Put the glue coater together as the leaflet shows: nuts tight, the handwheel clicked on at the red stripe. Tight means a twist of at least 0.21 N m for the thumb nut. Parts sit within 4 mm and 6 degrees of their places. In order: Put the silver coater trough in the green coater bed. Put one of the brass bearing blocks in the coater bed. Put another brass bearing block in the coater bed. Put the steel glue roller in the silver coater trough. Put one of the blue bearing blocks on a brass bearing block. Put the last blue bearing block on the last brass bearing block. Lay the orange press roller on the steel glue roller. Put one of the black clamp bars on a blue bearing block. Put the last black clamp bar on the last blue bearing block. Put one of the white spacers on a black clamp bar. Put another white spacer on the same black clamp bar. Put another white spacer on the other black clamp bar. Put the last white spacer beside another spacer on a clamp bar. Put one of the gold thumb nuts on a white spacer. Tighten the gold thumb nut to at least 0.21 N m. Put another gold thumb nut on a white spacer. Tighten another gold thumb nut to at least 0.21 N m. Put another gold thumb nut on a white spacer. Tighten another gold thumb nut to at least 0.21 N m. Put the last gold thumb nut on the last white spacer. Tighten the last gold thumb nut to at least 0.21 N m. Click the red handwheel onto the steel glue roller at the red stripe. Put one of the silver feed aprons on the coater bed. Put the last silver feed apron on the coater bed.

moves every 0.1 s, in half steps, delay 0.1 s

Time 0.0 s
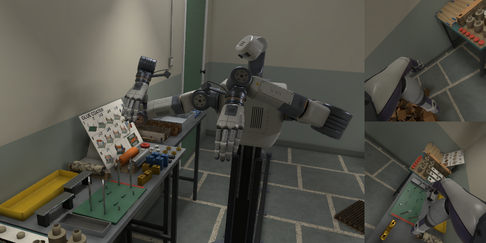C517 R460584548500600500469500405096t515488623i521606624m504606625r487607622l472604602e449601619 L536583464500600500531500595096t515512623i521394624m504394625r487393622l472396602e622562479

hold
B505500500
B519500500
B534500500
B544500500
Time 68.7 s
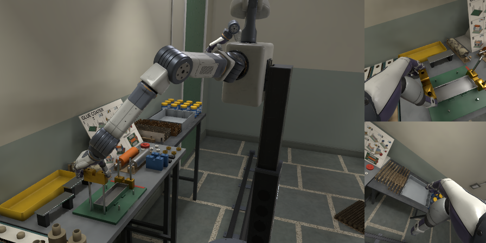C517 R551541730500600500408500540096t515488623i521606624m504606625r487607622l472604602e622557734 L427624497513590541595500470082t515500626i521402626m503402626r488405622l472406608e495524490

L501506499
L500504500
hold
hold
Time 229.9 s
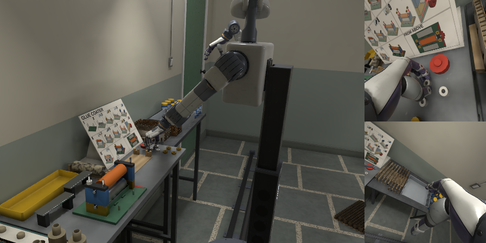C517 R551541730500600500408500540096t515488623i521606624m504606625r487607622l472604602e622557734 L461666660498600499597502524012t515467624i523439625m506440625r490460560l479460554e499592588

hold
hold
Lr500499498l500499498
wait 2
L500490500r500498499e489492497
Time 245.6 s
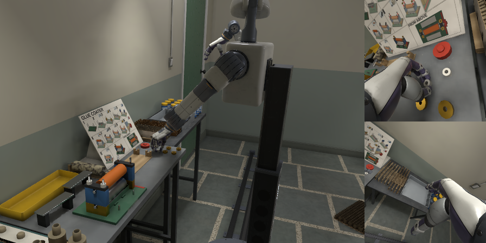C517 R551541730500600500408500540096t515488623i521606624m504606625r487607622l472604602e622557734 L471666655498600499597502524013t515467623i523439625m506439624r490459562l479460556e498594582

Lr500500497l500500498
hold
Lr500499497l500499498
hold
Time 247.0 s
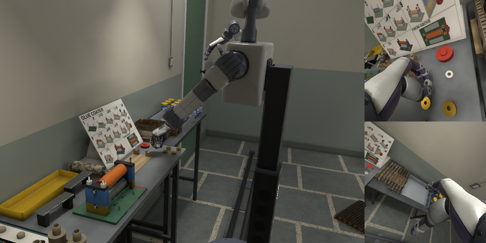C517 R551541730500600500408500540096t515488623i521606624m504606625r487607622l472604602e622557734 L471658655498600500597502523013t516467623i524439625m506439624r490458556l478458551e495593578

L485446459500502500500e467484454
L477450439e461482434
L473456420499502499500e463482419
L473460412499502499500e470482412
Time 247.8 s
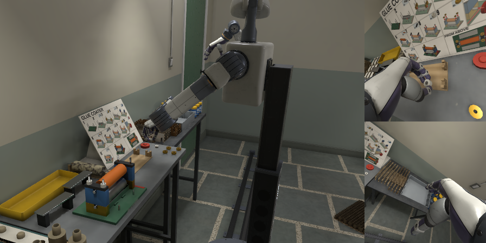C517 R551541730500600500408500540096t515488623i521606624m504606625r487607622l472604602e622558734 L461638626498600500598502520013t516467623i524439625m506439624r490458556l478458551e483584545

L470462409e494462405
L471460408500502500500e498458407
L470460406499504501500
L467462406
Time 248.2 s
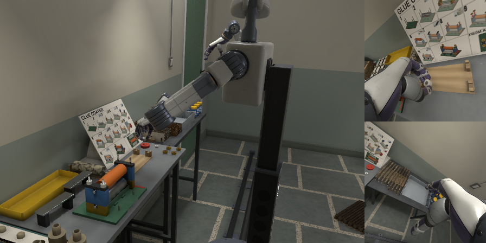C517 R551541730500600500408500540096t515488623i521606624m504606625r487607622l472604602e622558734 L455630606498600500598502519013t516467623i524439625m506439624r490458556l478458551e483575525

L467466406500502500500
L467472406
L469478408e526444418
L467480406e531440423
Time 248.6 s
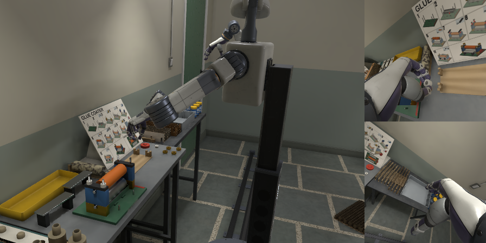C517 R551541730500600500408500540096t515488623i521606624m504606625r487607622l472604602e622558734 L448623587498600500598502517013t516467623i524439625m506440624r490458556l478458551e487564507

L470482406e535442430
L470486406
L471490411
L471494416
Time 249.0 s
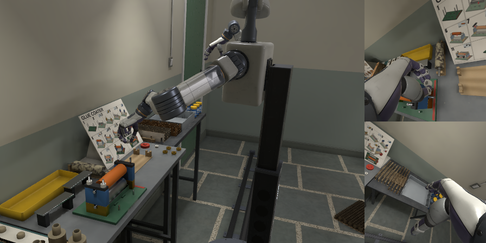C517 R551541730500600500408500540096t515488623i521606624m504606625r487607622l472604602e622558734 L441620567498600500598502517013t516467623i524439625m506440624r490458556l478458551e495553493

L475496423
L480500436
L488510453
L492520472
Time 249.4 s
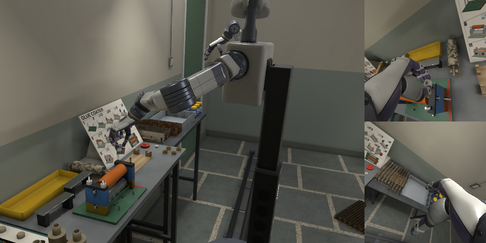C517 R551541730500600500408500540096t515488623i521606624m504606625r487607622l472604602e622557734 L437620552498600500598502518013t516467623i524439625m506440624r490458556l478458551e501546486

L497522489
L501520496
L503512500
hold
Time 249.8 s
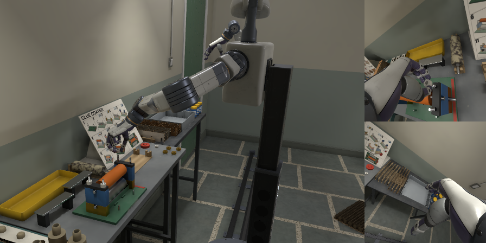C517 R551541730500600500408500540096t515488623i521606624m504606625r487607622l472604602e622557734 L436624549498600500598502517013t516467623i524439625m506440624r490458556l478458551e502547486

hold
L500500500
L499502501
L499506501
L499508501
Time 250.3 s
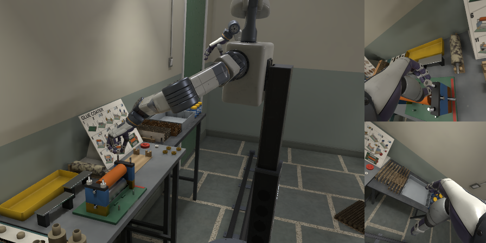C517 R551541730500600500408500540096t515488623i521606624m504606625r487607622l472604602e622557734 L436624549498600500598502517013t516467623i524439625m506440624r490458556l478458551e502547486

L500508500
L500508500
L500510500
L500510500
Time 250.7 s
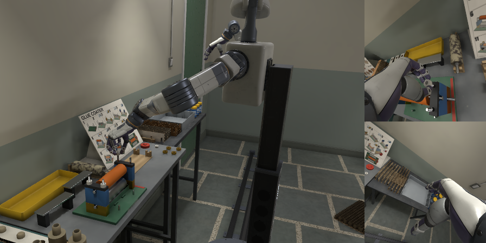C517 R551541730500600500408500540096t515488623i521606624m504606625r487607622l472604602e622557734 L436626550498600500598502518013t516467623i524439625m506440624r490458556l478458551e501548487

L500508500
L499510501
L499512501
L499512501
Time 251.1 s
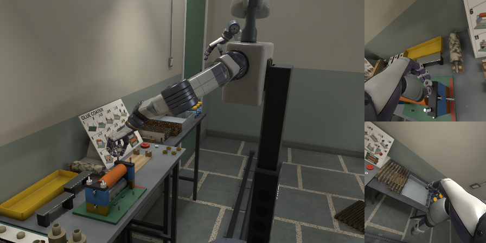C517 R551541730500600500408500540096t515488623i521606624m504606625r487607622l472604602e622557734 L436629550498600500598502518013t516467623i524439625m506440624r490458556l478458551e501549487

L499512501
L499512501
L497512500
L500512500
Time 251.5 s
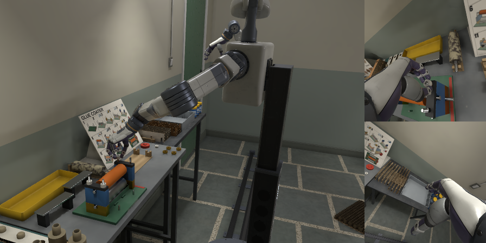C517 R551541730500600500408500540096t515488623i521606624m504606625r487607622l472604602e622557734 L436631550498600500598502518013t515467623i524439625m506440624r490458556l478458551e501550488

L500510500t500497500i499502500r500499500
L500508500l500500501
L500508500t500496499i499503499r500500501
L501506499t501494499
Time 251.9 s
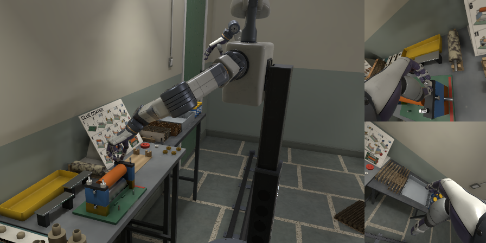C517 R551541730500600500408500540096t515488623i521606624m504606625r487607622l472604602e622557734 L436633550498600500598502517013t515468624i523439625m506440624r490457556l478458551e500551488

L500504500
L500502500
hold
hold
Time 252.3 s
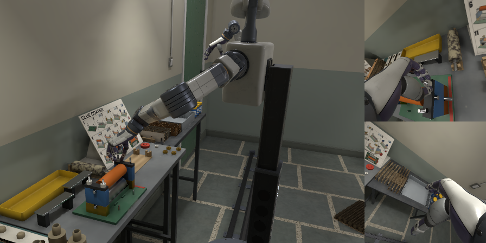C517 R551541730500600500408500540096t515488623i521606624m504606625r487607622l472604602e622557734 L436633550498600500598502518013t516468624i523439625m506440624r490458557l478458552e500551488

Lt500498499i500502500m500501500
Lt500501500i500501500m500501500
Lt500502500i500498500m500498500
Lt500504500i500496500m500496500
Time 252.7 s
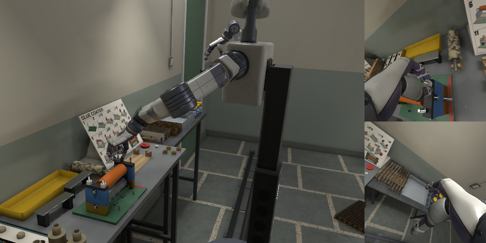C517 R551541730500600500408500540096t515488623i521606624m504606625r487607622l472604602e622557734 L436633550498600500598502517015t515469624i523438625m506440624r490458557l478458552e500551488

Lt500510500i500489500m500489500r500501502l500500501
Li500491500m500490501r500500504l501502503
Lt500506500r500501503l501503504
Lr500503504l501502505
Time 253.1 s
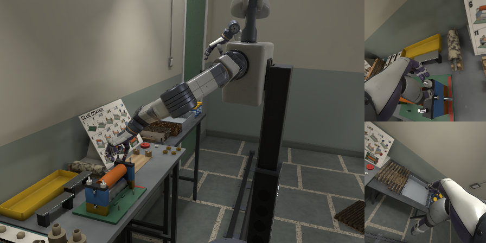C517 R551541730500600500408500540096t515488623i521606624m504606625r487607622l472604602e622557734 L436633550498600500598502517034t515478624i523428625m506429625r490458560l479460554e500551488

Lr500502504l500500503
Ll500499503
Lr500500502l500500502
Lr500500502
L500494500500502500500
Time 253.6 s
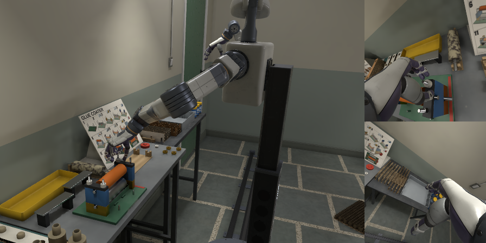C517 R551541730500600500408500540096t515488623i521606624m504606625r487607622l472604602e622557734 L436633550498600500598502517036t515479624i523428625m506428625r490461564l478461559e500551488

L500480500500504500500r500499501
L500466500500508500500
L503454503500510500500
L507456521500514500500
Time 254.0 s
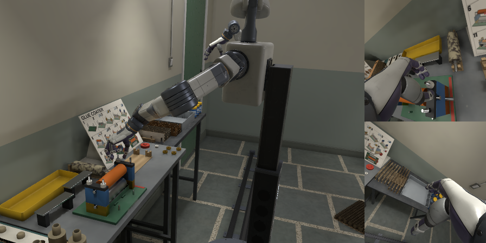C517 R551541730500600500408500540096t515488623i521606624m504606625r487607622l472604602e622557734 L436628550498600500599502513036t515479624i523428625m506428625r490460566l478461559e502548486

L514470548500518500500
L520488575500520500500e476518521
L524500591499520499500e467530532
L529506598499520499500e464540541
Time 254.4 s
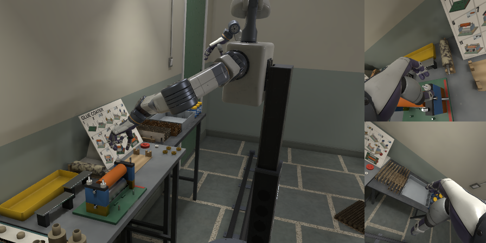C517 R551541730500600500408500540096t515488623i521606624m504606625r487607622l472604602e622557734 L439623561498600500600503501036t515479624i523428625m506428625r490460566l478461559e498551490

L530512597500520500500e467542543
L530514597500522500500
L526512595500522500500
L524514594501522499500
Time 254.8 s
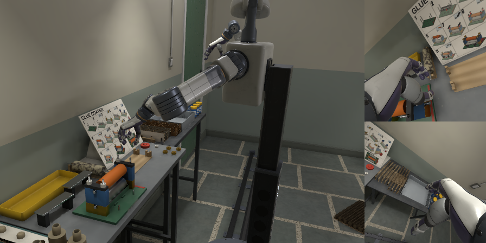C517 R551541730500600500408500540096t515488623i521606624m504606625r487607622l472604602e622557734 L446625582498600500599502485036t515479624i523428625m506428625r490460566l478461559e491560500

L522516594501520499500
L523518595500520500500
L526518595500522500500e472534566
L527518594500522500500e474530568
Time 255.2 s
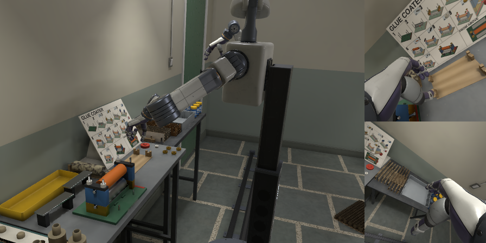C517 R551541730500600500408500540096t515488623i521606624m504606625r487607622l472604602e622557734 L451629602499600500595501470036t515479624i523428625m506428625r490460566l478461559e485569514

L527518596501522501500e478530572
L526518598501520501500e481532575
L523518598500520500500e484528578
L523518598500522500500e488526579
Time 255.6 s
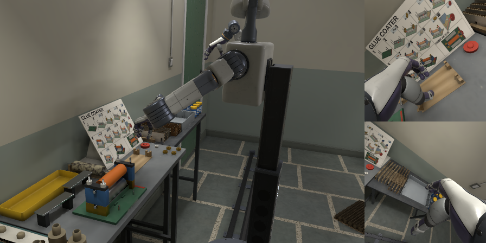C517 R551541730500600500408500540096t515488623i521606624m504606625r487607622l472604602e622557734 L456633622498600500590502456036t515479624i523428625m506428625r490460566l478461559e481575530

L523516598500522500500e491520579
L524516596501522499500e493518579
L524518594501520499500e496514579
L526520595501522501500e500512581
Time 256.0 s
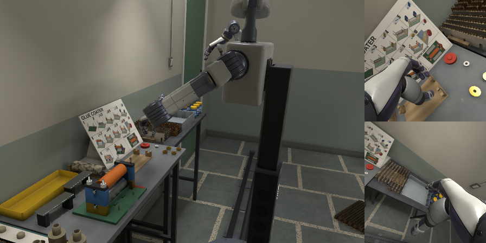C517 R551541730500600500408500540096t515488623i521606624m504606625r487607622l472604602e622557734 L461636643499600500581501442036t515479624i523428625m506428625r490460566l478461559e479579547

L523516598501522501500e503510583
L522526594500520500500e508512582
L520542584500516500500e516516577
L516558560501512501500e523520558
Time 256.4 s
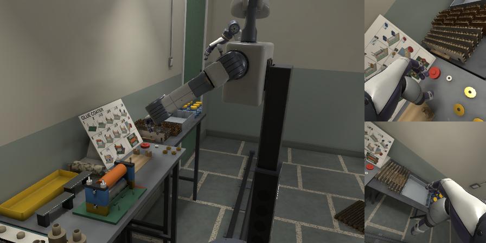C517 R551541730500600500408500540096t515488623i521606624m504606625r487607622l472604602e622557734 L466642662499600500572501430036t515479624i523428625m506428625r490460566l478461559e481581564

L510568533e526524536
L506570511e525526520
L503562503
L501550499
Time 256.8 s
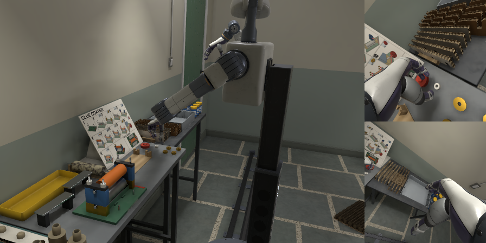C517 R551541730500600500408500540096t515488623i521606624m504606625r487607622l472604602e622557734 L468655669499600501569501428036t515479624i523428625m506428625r490460566l478461559e486586571

L500534500
L500522500
L500508500
hold
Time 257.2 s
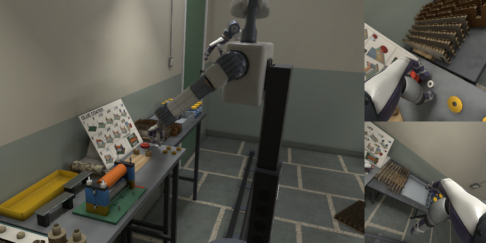C517 R551541730500600500408500540096t515488623i521606624m504606625r487607622l472604602e622557734 L468662669499600501569502428036t515479624i523428625m506428625r490460566l478461559e488588571

hold
L500502500
L499508501
L500512503
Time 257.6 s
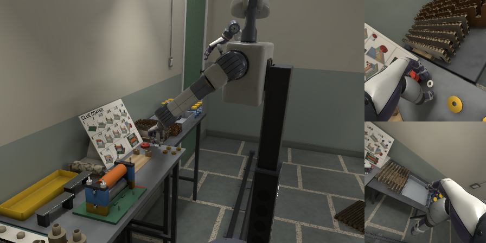C517 R551541730500600500408500540096t515488623i521606624m504606625r487607622l472604602e622557734 L468662669498600501569502428036t515479624i523428625m506428625r490460566l478461559e488588572

L500512503
L500510503
L499508501
L499506499
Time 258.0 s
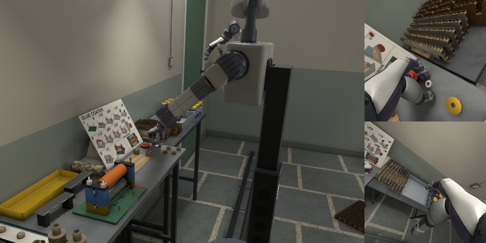C517 R551541730500600500408500540096t515488623i521606624m504606625r487607622l472604602e622557734 L468665670499600501569502428036t515479624i523428625m506428625r490460566l478461559e489589573

L499506499
L499506499
L500504500
L500502500
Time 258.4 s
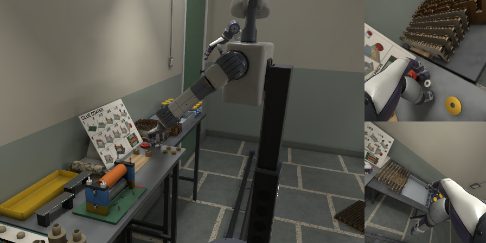C517 R551541730500600500408500540096t515488623i521606624m504606625r487607622l472604602e622557734 L468666670499600501569502428036t515479624i523428625m506428625r490460566l478461559e490590573

hold
hold
Lt500489500i500510500m500510500
Lt500488500i500511500m500512500
Lt500488500i500511500m500511500
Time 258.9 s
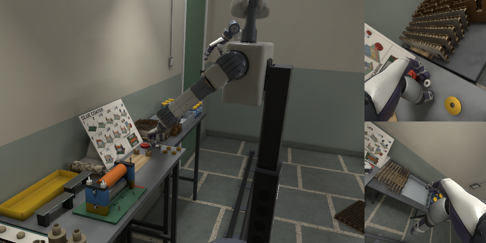C517 R551541730500600500408500540096t515488623i521606624m504606625r487607622l472604602e622557734 L468666670499600501569502428026t515474625i524433625m507433625r490460566l478461559e490590573

Lt500497499i500501500m500502499
Lt500494498i500502499m500502499r500500498l500500498
L500502500t501491497i499503498m500503498r500500497l501500497
Lt501492498
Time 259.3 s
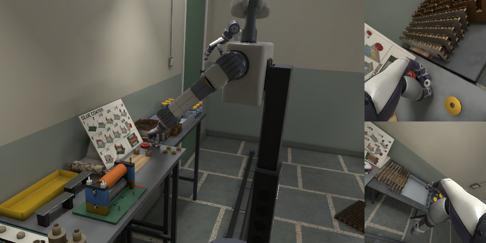C517 R551541730500600500408500540096t515488623i521606624m504606625r487607622l472604602e622557734 L468666670498600501569502428014t515467624i524438625m507439625r490460565l478461558e490590573

Li499505499m499504499r500500497l501499497
Lr500500497
Ll500500498
Lt500492498r500500497l500500498
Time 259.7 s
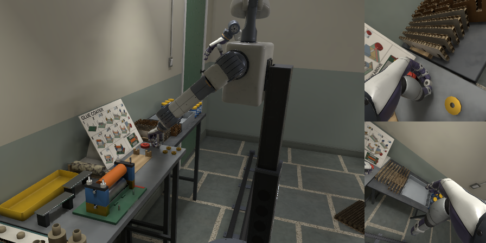C517 R551541730500600500408500540096t515488623i521606624m504606625r487607622l472604602e622557734 L468666670498600501569502428012t515467624i523439625m506440625r491460561l479460555e490590573

hold
hold
Lr499499498l500499498
hold
hold
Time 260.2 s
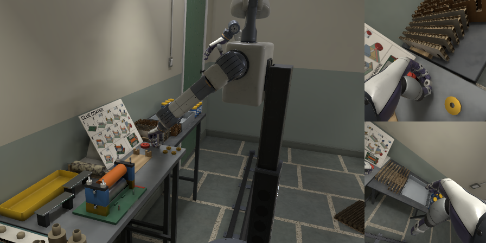C517 R551541730500600500408500540096t515488623i521606624m504606625r487607622l472604602e622557734 L468666670498600501569502428012t515467624i523439625m506440625r490459557l479459552e490590573

L500490500500498500500i500505499r500499499l500499499
L500478500500496500500
L499464499500494500500
L499454499500494500500m500504498r500498499e482484490
